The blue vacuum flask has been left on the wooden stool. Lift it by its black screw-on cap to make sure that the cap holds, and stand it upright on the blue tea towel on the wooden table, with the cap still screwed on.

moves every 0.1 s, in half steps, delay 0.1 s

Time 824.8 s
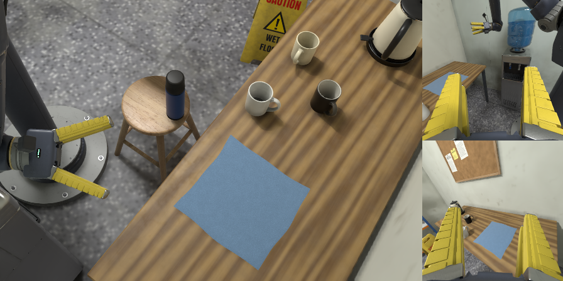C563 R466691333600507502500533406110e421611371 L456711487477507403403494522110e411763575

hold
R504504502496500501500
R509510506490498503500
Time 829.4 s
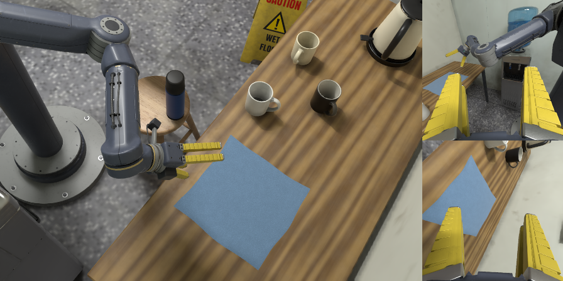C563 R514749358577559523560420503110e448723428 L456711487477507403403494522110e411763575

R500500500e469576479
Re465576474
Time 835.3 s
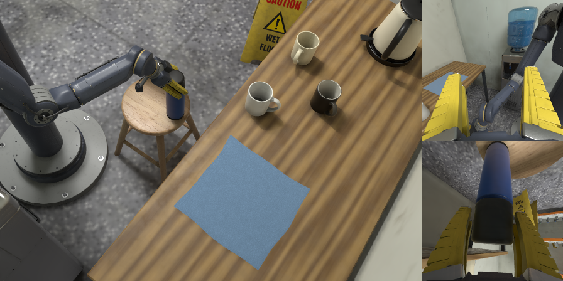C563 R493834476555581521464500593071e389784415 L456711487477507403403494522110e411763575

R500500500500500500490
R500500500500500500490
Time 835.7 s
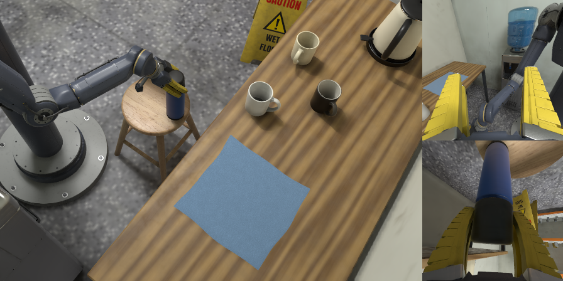C563 R493834476555581521464500593070e389784416 L456711487477507403403494522110e411763575

hold
R499500498
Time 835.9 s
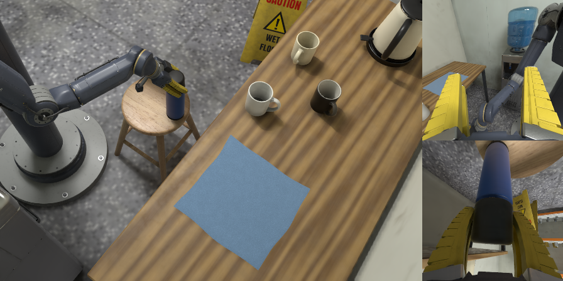C563 R494834476555581521464500593069e389784415 L456711487477507403403494522110e411763575

hold
hold
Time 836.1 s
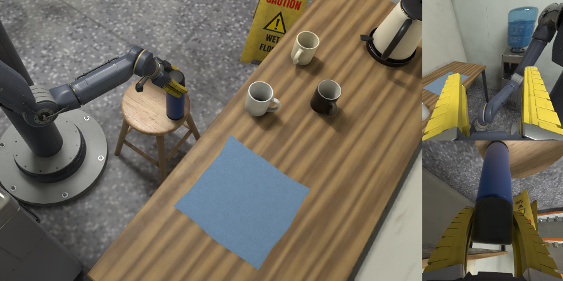C563 R493834476555581521464499593069e389784415 L456711487477507403403494522110e411763575

R500500500
hold
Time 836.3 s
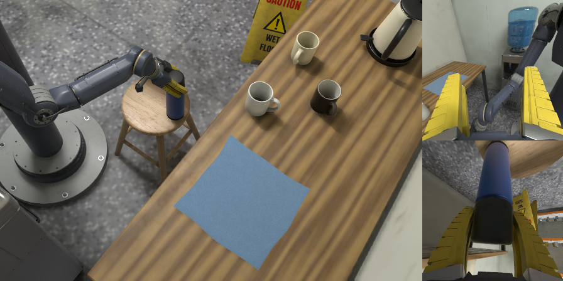C563 R493834476555581521464499593069e389784415 L456711487477507403403494522110e411763575

R500498500
R500488500
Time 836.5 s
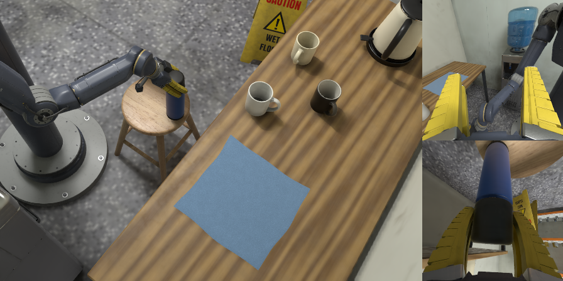C563 R493834476555581521464500593069e389784415 L456711487477507403403494522110e411763575

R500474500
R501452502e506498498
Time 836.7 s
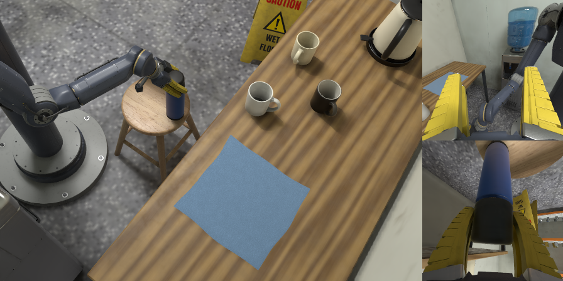C563 R493833475555581521464500593069e389784415 L456711487477507403403494522110e411763575

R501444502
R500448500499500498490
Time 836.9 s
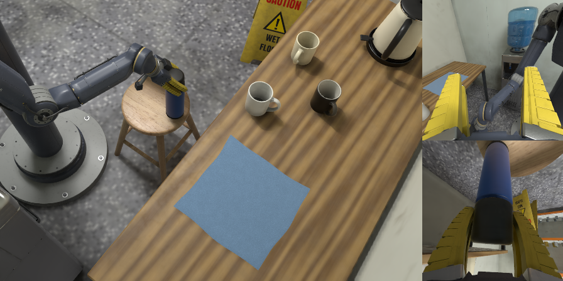C563 R494827476555581521464500593074e390784415 L456711487477507403403494522110e411763575

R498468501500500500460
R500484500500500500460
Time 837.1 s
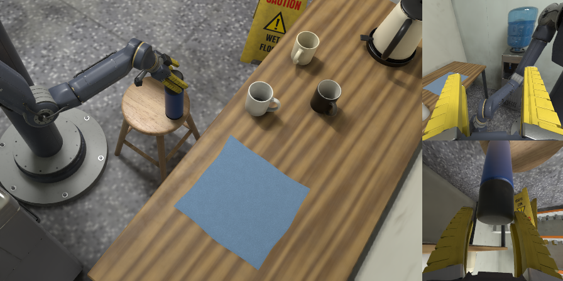C563 R493822476555581521464500593083e389784416 L456711487477507403403494522110e411763575

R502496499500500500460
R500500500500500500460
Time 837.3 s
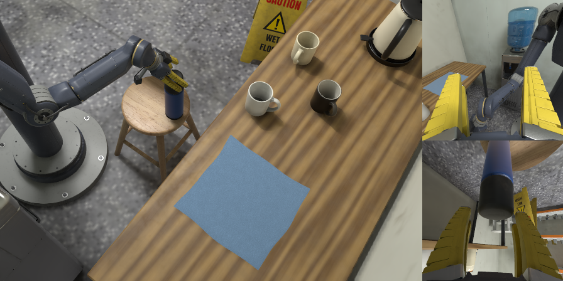C563 R493821476555581521464500593087e390784416 L456711487477507403403494522110e411763575

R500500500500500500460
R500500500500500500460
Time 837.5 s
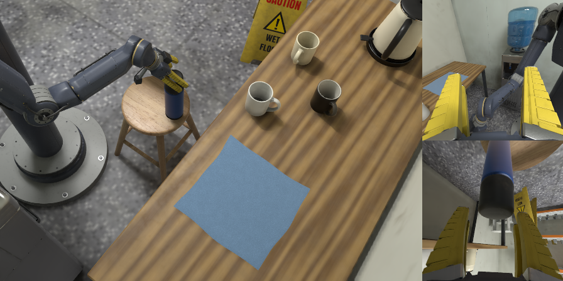C563 R493821476555581521464500593092e390784416 L456711487477507403403494522110e411763575

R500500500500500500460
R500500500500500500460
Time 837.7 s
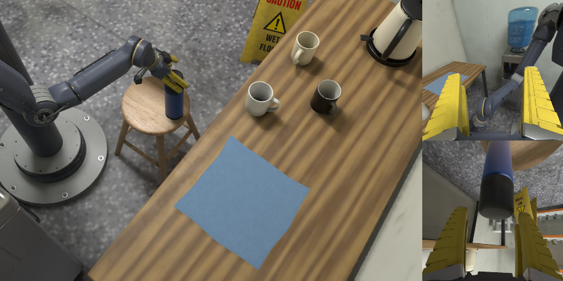C563 R493821476555581521464500593092e390784416 L456711487477507403403494522110e411763575

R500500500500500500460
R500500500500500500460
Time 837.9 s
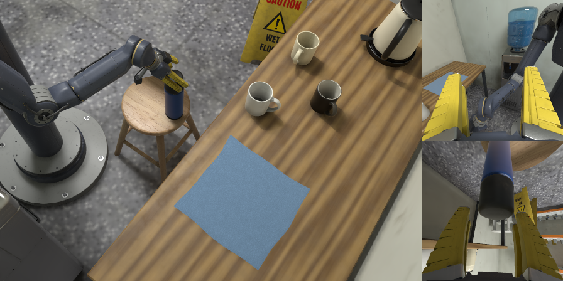C563 R493821476555581521464500593075e390784416 L456711487477507403403494522110e411763575

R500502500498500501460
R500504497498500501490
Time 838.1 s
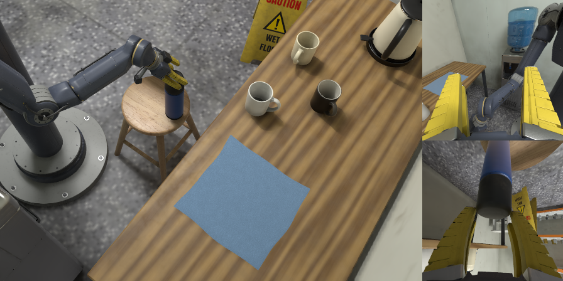C563 R493821476555581521464500593065e390784416 L456711487477507403403494522110e411763575

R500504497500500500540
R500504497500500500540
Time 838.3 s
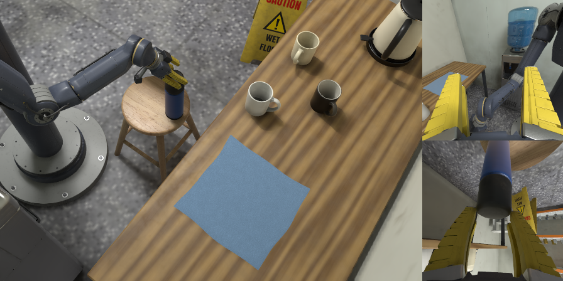C563 R493821476555581521464500593065e390784416 L456711487477507403403494522110e411763575

R499504498498500501540
R500504500498500501540
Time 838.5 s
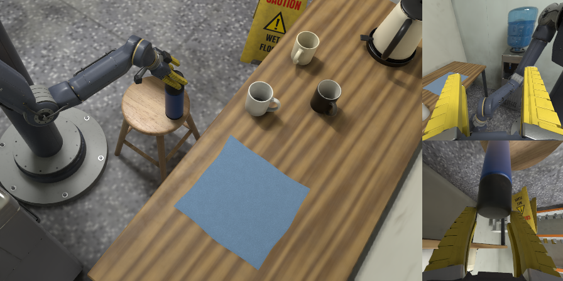C563 R493821476555581521464500593079e390784416 L456711487477507403403494522110e411763575

R500500500500500500531
hold
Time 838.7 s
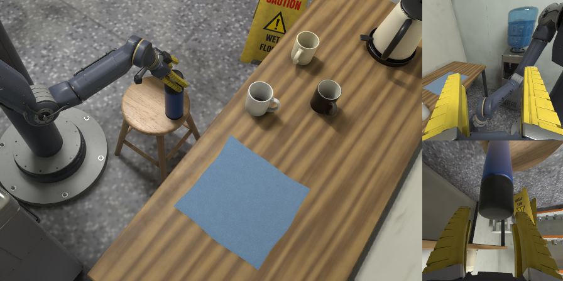C563 R493821476555581521464500593105e390784416 L456711487477507403403494522110e411763575

hold
hold
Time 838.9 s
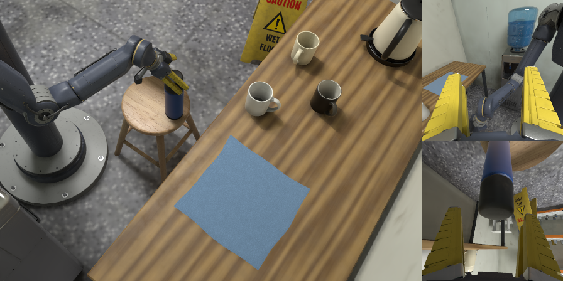C563 R493821476555581521464500593110e390784416 L456711487477507403403494522110e411763575

R500502500
R498514501
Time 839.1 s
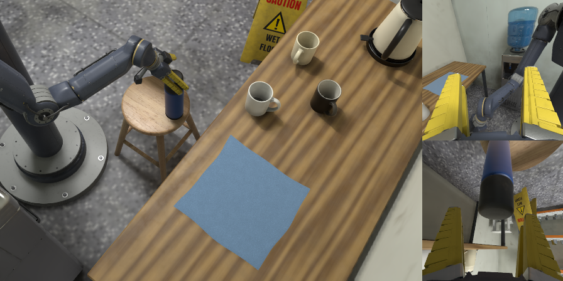C563 R493821476555581521464500593110e390784416 L456711487477507403403494522110e411763575

R494530502
R494544502
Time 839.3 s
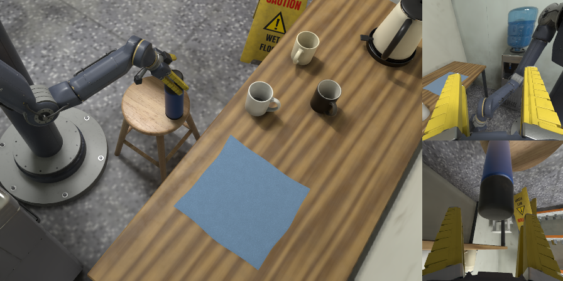C563 R493823476555581521464500593110e389784416 L456711487477507403403494522110e411763575

R497548500499500498460
R500542500500500500460
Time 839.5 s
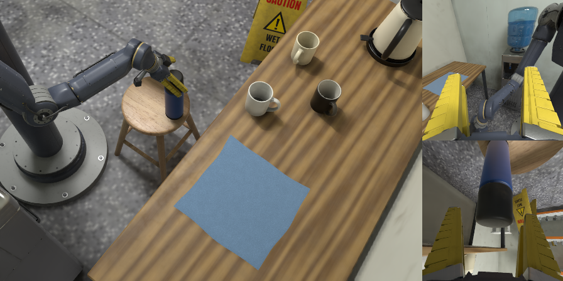C563 R493830476555581521464500593110e389785415 L456711487477507403403494522110e411763575

R498530501500500500460
R500514500
